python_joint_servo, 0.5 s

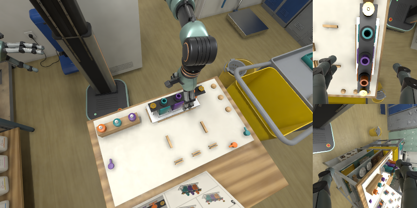R joints -42 8 136 55 -90 -83, 188 -76 196, -3 76 -65, 1 65 76, 126, tips 0 -75 146, 12 74 147, -12 74 147. L joints 1 51 94 51 -94 15, 423 490 179, 0 0 -100, -98 -20 0, 122, tips 0 70 146, 12 -68 147, -12 -69 147. Torso joints 945. Base. Camera 660 321 692, -37 11 -92, 18 98 5
right.servo_j([-0.735, 0.142, 2.373, 0.964, -1.567, -1.448])
right.gripper.move(0.126)
right.move_thumb(0.000, -0.075, 0.146)
right.move_index(0.012, 0.074, 0.147)
right.move_middle(-0.012, 0.074, 0.147)
left.servo_j([0.021, 0.882, 1.648, 0.885, -1.636, 0.265])
left.gripper.move(0.122)
left.move_thumb(0.000, 0.070, 0.146)
left.move_index(0.012, -0.068, 0.147)
left.move_middle(-0.012, -0.069, 0.147)
torso.move(0.945)
base.move(0.000, 0.000, 0.000)

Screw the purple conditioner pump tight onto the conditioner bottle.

right.servo_j([-0.734, 0.144, 2.373, 0.965, -1.566, -1.446])
left.servo_j([0.096, 0.720, 1.777, 0.744, -1.814, 0.655])
left.gripper.move(0.087)
left.move_thumb(0.000, 0.056, 0.146)
left.move_index(0.012, -0.046, 0.147)
left.move_middle(-0.012, -0.047, 0.147)
